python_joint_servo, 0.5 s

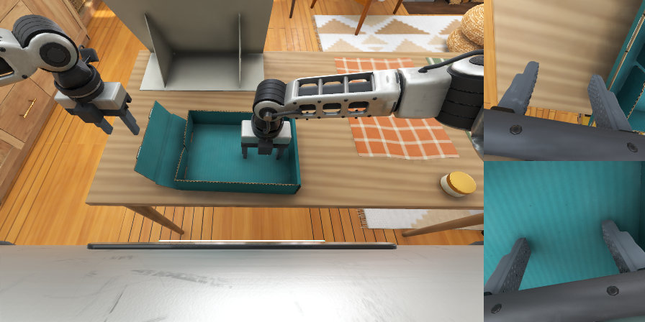R joints 68 23 -102 95 -113 73 -100, 381 -54 15, 0 0 -100, -3 -100 0, 79. L joints 71 64 -87 110 78 -80 44, 395 284 116, 0 -1 -100, -4 -100 1, 55. Torso joints 450. Base. Head 0 63. Camera 100 0 523, 46 0 -89, 0 -100 0
right.servo_j([1.187, 0.393, -1.774, 1.664, -1.972, 1.274, -1.740])
right.gripper.move(0.079)
left.servo_j([1.243, 1.118, -1.513, 1.924, 1.368, -1.392, 0.776])
left.gripper.move(0.055)
torso.move(0.450)
base.move(0.000, 0.000, 0.000)
head.move(0.000, 1.100)

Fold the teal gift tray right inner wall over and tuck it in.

right.servo_j([1.165, 0.382, -1.787, 1.629, -1.986, 1.251, -1.748])
right.gripper.move(0.080)
left.servo_j([1.215, 1.076, -1.530, 1.923, 1.319, -1.378, 0.827])
torso.move(0.449)
head.move(0.002, 1.099)
